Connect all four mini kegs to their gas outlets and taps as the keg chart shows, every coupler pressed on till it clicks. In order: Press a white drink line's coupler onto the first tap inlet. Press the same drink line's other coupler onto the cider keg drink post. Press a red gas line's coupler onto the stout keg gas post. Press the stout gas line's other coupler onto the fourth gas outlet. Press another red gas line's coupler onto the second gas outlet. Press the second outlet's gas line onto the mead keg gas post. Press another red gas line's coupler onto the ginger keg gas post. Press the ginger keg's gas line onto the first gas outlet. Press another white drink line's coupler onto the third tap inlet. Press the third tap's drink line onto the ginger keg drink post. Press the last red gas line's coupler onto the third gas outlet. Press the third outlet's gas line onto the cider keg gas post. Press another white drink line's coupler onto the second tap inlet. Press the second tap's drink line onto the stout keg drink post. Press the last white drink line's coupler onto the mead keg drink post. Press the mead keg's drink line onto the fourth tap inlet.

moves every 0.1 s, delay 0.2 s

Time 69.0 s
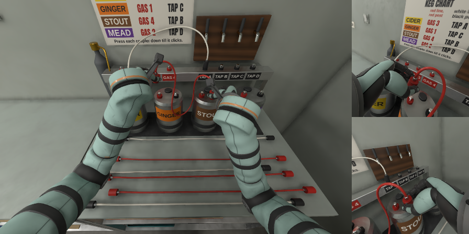C545 R527565344459550576586493551016t511524604i516551605m502553605e553606270 L481555356554549569577505436014t512475604i521449604m503446605e435592282 E500532

R492497498 L504495499t504476490i495511496m500509497
R496499498501500500500 L501499498
Rt503527489i503479490 L499500497500500499500i498514494
Ri503478490m500495498
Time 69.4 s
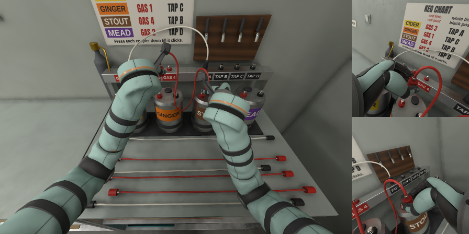C545 R524563345458547577587495550015t513524604i513551605m503552605e551605271 L484552357554546570578504438015t513474604i518448605m503446605e438590283 E500532

hold
Rt502527489i499482492
hold
hold
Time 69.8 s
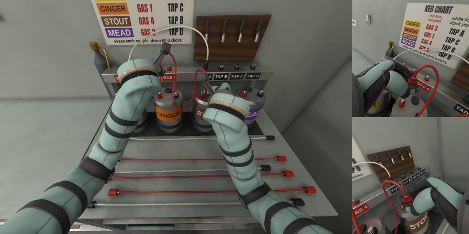C545 R524563344458547578586495550015t512524604i517550605m503553605e551605271 L484551357554546570578504438015t513474604i519448605m503446605e438591283 E500532

Ri503478490
R497501498
Ri502479490 L500500498
Ri498483492
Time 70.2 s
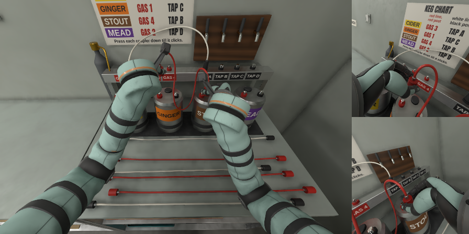C545 R524563344458547578586495550015t512524604i518550605m502553605e551606271 L484552357554546570578504438015t513474604i519448605m503446605e438591283 E500532

Ri498484493m501493497
Ri500482492
hold
Ri497484493m500492497
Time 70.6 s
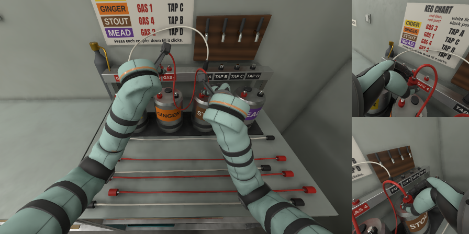C545 R524563344458547578586495550015t511524604i520549605m503553605e551606271 L484552357554546570578504438015t513474604i519448605m503446605e438590283 E500532

Ri495492497m500490497
hold
Rt506524490i497488494
Ri498485493m501490496
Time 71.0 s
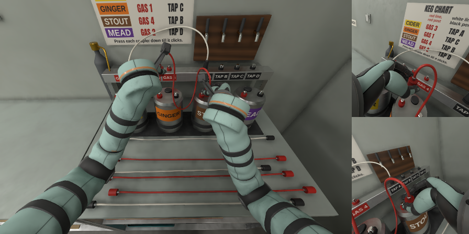C545 R524563344458547578586495550012t511527603i519548605m502554605e551606271 L484552357554546570578504438015t513474604i519448605m503446605e438590283 E500532

hold
hold
Rt502525490i496487495m501490497
Rt501518492i496489495m501493498
